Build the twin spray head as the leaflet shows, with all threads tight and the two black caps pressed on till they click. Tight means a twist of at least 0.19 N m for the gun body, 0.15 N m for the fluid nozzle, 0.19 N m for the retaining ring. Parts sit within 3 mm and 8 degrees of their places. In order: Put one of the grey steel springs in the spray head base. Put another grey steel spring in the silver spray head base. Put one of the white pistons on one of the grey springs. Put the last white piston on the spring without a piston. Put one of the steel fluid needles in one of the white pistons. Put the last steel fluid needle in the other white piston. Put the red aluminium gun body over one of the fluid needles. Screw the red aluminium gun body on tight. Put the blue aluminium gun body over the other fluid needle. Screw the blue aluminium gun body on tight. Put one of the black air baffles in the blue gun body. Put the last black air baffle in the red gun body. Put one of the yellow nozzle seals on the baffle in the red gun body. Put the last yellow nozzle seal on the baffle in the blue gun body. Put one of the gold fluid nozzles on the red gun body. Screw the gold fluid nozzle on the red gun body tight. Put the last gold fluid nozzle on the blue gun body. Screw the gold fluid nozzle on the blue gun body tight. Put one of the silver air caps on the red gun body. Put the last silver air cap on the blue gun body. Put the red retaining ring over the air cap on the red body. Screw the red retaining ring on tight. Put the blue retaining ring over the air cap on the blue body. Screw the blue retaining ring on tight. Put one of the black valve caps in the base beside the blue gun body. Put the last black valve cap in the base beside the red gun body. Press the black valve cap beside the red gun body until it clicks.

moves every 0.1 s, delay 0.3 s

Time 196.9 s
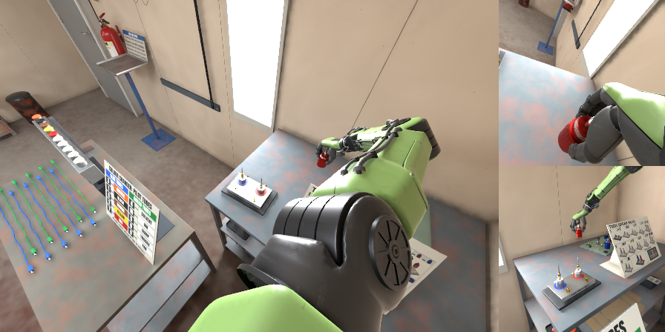C550 R586666400500600499458500591037t515521624i524572625m506573625r490543556e583572324 E448550

R469499501501493500500
R467499500500494500500
R467499499500494500500t501514497i498492498
R468499498500493500500
R469499497501493500500
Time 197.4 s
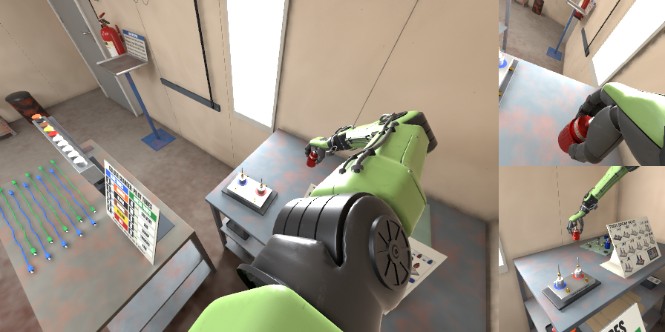C550 R574667400500600500450500587037t515521624i524572625m506573625r490543556e582570327 E448550

R469499496500493501500
R469498494500494501500
R469498494500493500500
R469498493500493500500
R470498491500493500500
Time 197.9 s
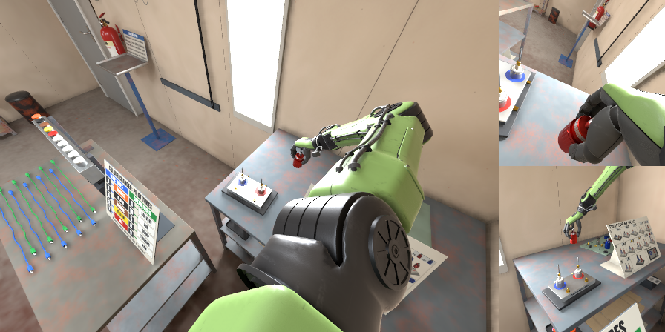C550 R556666399499600500439500580037t515520624i523572625m506572625r490543556e579567330 E448550

R478498493
R490499496500498500500
hold
hold
hold
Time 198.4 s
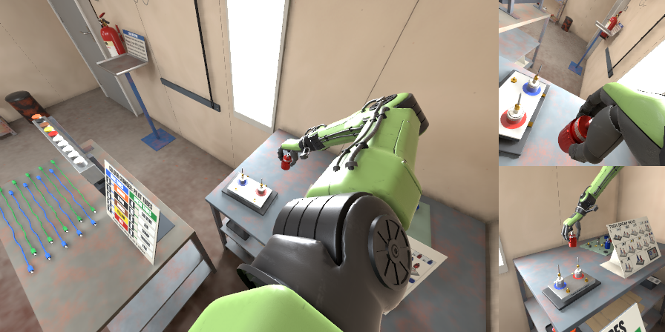C550 R543666395500600500432500573037t515520624i523572625m506572625r490543556e577564332 E448550

R497499499
R494499498500499500500
R490499496500498500500
R488499495500497500500t500514497m500494499
R485499494500496500500
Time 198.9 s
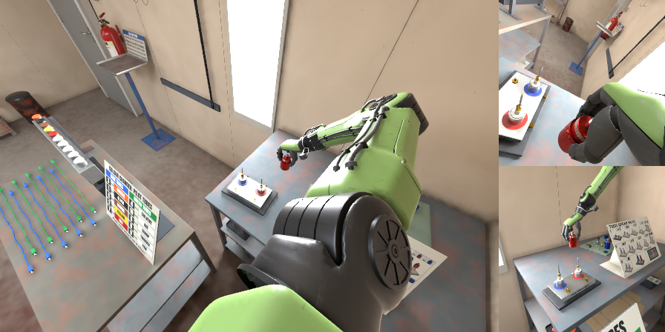C550 R542666395500600499431500573037t515520624i523572625m506572625r490543556e577564332 E448550

R483499492500496500500
R482499491500496500500
R483498491500496500500
R485498491500496500500
R488498493500497500500
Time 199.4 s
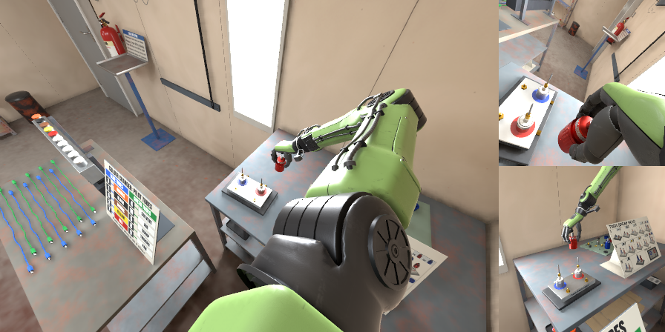C550 R535666392500600499427500569037t514521624i523572625m506573626r490543556e575563334 E448550

R491498495500498500500
R493498496500498500500
R496499497
hold
hold
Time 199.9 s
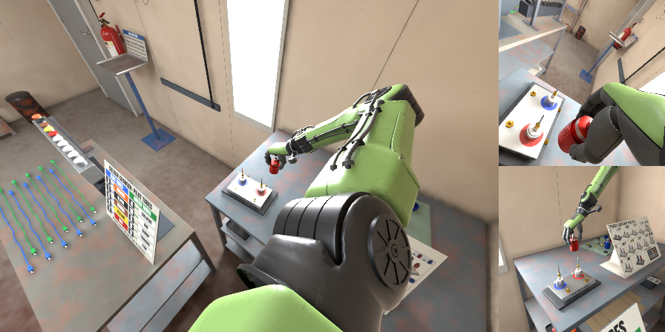C550 R529665388500600499423500564037t514521624i523572625m506573626r490543556e574561335 E448550

hold
R497498498
R493498496500499500500
R489498494500497500500
R486498492500496500500
R483498489500496500500
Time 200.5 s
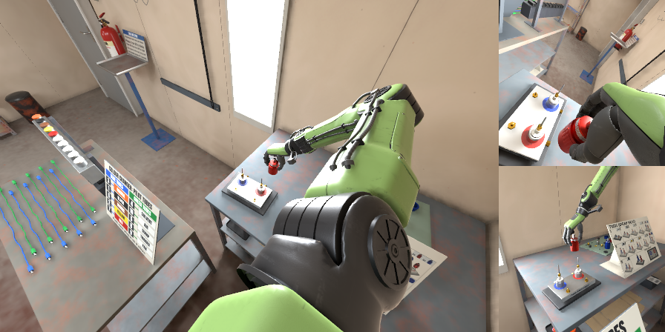C550 R527665387500600499423500564037t514521624i523572625m506573626r490543556e574561335 E448550

R481497487500496500500
R482497487500496500500
R485497489500496500500
R489497491
R492498494500498500500
